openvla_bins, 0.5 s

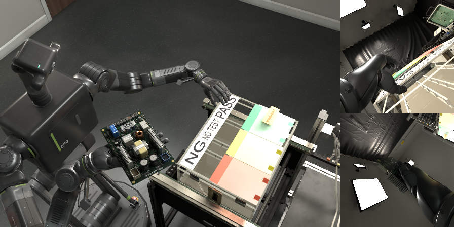R -94 61 867, 42 -65 -63, 87 8 49, 29, tips 54 104 75, 27 144 96, 5 153 102, -18 145 97, -39 122 87. L 222 -46 1580, 49 87 3, -28 13 95, 75, tips 16 -6 126, 21 -96 126, 4 -97 125, -12 -97 121, -28 -97 106. Camera 2221, -4 -61 -79

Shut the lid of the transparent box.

128 128 128 128 128 128 76 127 129 127 128 128 128 128 128 128 128 128 128 127 129 127 117 123 134 128 127 128 223 127 138 127 128 128 128 128 128 128 128 128 128 128 128 128
